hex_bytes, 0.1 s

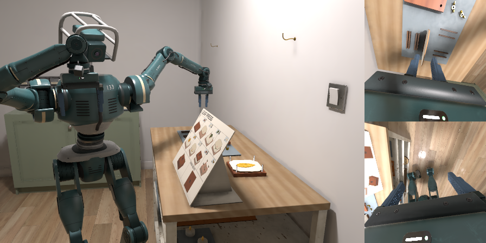R -329 182 929, 0 100 0, -85 0 -53, 110. L 134 319 1801, 0 100 -1, -99 0 -13, 30. Base. Camera 516, 0 23 97, 100 0 0

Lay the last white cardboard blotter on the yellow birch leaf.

8008008008008008000008017FF81F800800800BA0800800800
